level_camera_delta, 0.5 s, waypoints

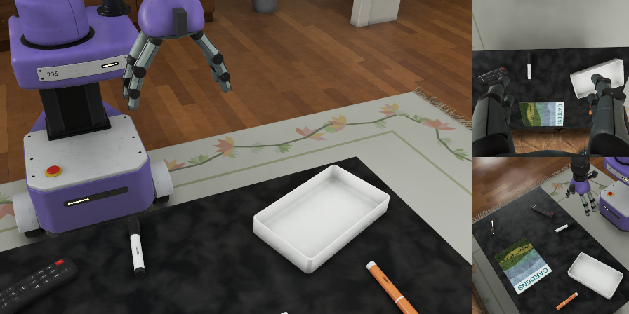R -89 337 636, 0 100 0, 92 0 39, 126, tips 18 -74 147, 18 74 147, -18 74 147, -18 -74 147. Camera 624, 0 60 80, 100 0 0

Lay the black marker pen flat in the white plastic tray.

R496507497500500500479t500514500i500486500m500486500r500514500
